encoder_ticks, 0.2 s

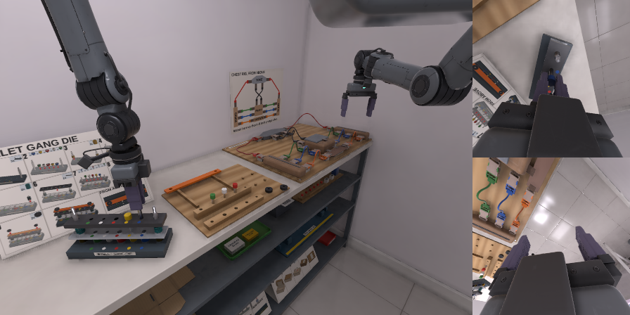R joints 30 -3 -4 74 -4 -104 9, 590 -188 258, 0 0 -100, 0 -100 0, 94. L joints -1 99 -83 111 -6 -12 13, 73 541 147, 0 0 -100, -98 -19 0, 17. Torso joints 787. Base. Camera -407 239 490, 91 8 -40, 8 -100 -2
2384,2010,2003,2893,2003,865,2150,94,2041,3180,1100,3317,1981,1911,2200,17,787,0,0,2048

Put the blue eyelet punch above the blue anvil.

2384,2010,2003,2893,2003,865,2150,94,2040,3163,1100,3299,1981,1912,2198,0,787,0,0,2048
